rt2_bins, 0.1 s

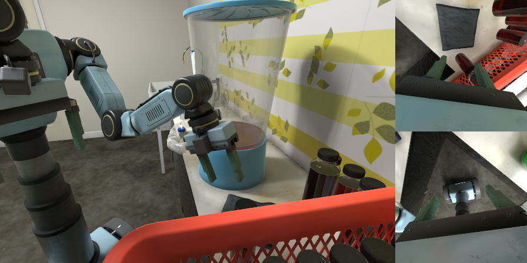R 411 -79 1060, 0 0 -100, 0 -100 0, 110. L 622 180 941, 39 1 -92, 92 -2 39, 66. Camera 792 -176 1224, -52 76 -40, 83 55 -3

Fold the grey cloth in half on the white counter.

1 128 128 128 128 128 128 0 128 128 128 128 128 128 101
